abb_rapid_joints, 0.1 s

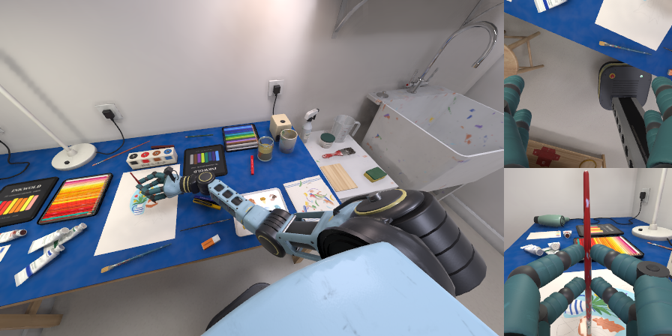R joints 26 -8 -13 59 93 -45 -7, 614 79 119, 50 87 0, 87 -50 0, 3, tips 19 -10 131, 19 10 131, -19 10 131, -19 -10 131. L joints 120 57 -90 87 106 -115 123, 465 329 404, 0 0 -100, 0 -100 0, 112, tips 19 66 131, 19 -66 131, -19 -66 131, -19 66 131. Torso joints 655. Base. Head -34 49. Camera 118 -42 613, 54 -37 -75, -56 -83 0
T_ROB_R: MoveAbsJ [25.7,-7.8,-13.1,58.8,93.5,-45.0,-6.6], vmax, fine, tool0;
T_ROB_R: g_MoveTo 3.3;
T_ROB_R: Set_thumb [18.6,-10.0,130.7];
T_ROB_R: Set_index [18.6,9.5,130.6];
T_ROB_R: Set_middle [-18.6,9.8,131.1];
T_ROB_R: Set_ring [-18.6,-9.9,131.0];
T_ROB_L: MoveAbsJ [119.6,57.3,-90.1,86.6,105.5,-115.4,122.8], vmax, fine, tool0;
T_ROB_L: g_MoveTo 111.7;
T_ROB_L: Set_thumb [18.6,66.1,131.1];
T_ROB_L: Set_index [18.6,-66.1,131.0];
T_ROB_L: Set_middle [-18.6,-66.1,131.0];
T_ROB_L: Set_ring [-18.6,66.1,131.1];
Set_torso [655.4];
Set_base [0.0,0.0,0.0];
Set_head [-34.3,48.8];

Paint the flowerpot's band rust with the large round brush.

T_ROB_R: MoveAbsJ [25.7,-8.1,-13.3,58.7,93.3,-44.7,-6.6], vmax, fine, tool0;
T_ROB_R: g_MoveTo 0.0;
T_ROB_R: Set_thumb [18.6,-8.2,130.1];
T_ROB_R: Set_index [18.6,5.4,129.0];
T_ROB_R: Set_middle [-18.6,5.9,129.6];
T_ROB_R: Set_ring [-18.6,-5.7,129.1];
